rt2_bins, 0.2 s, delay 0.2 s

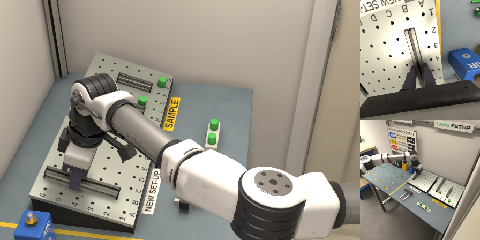R 917 -150 80, 25 -3 -97, 11 99 0, 19. Camera 690 610 882, 3 -76 -64, -100 -4 1

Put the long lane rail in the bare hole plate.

0 128 128 127 128 128 128 181
